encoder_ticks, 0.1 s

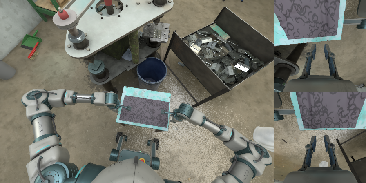R joints 76 54 -76 125 65 -90 -23, 427 -212 555, -2 -1 -100, 100 2 -2, 26. L joints 99 49 -102 125 70 -77 -19, 425 178 556, -1 0 -100, -99 13 1, 26. Torso joints 98. Base. Head 10 69. Camera 279 10 1351, 35 6 -93, 17 -98 0
2915,2665,1186,3467,2792,1028,1785,26,3173,2609,883,3470,2846,1171,1833,26,98,0,0,2048,2162,2830

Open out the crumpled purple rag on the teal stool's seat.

2921,2653,1206,3442,2800,1013,1857,29,3174,2606,905,3444,2861,1161,1908,29,98,0,0,2048,2162,2830
